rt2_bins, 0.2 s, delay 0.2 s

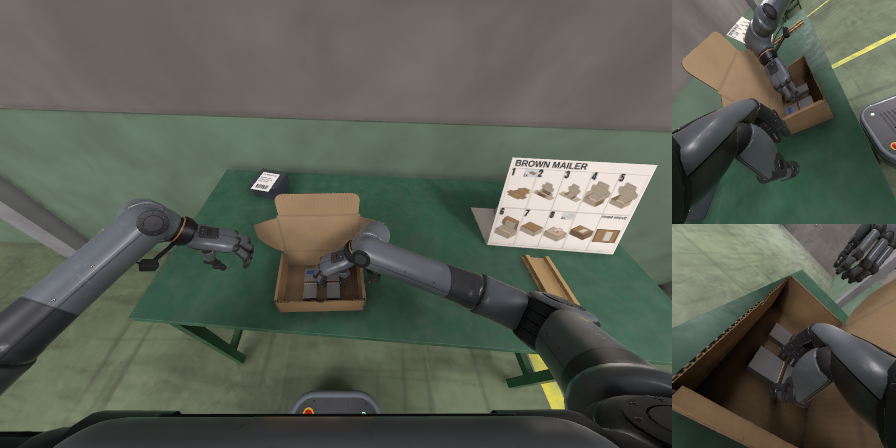R 450 9 19, 0 0 -100, -3 100 0, 35, tips 16 20 123, 26 72 125, 6 72 124, -14 42 57. L 439 270 144, 0 0 -100, -28 96 0, 40, tips 16 -18 124, 26 -75 125, 6 -75 124, -15 -75 121. Base. Head 0 49. Camera 128 0 659, 66 0 -75, 0 -100 0

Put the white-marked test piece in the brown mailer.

0 128 128 128 128 128 128 145 128 126 128 128 131 128 128 130 128 128 128 128 128 128 128 128 128 128 147 128 128 128 128 128 128 128 128 128 128 128 128 128 128 128 128 128
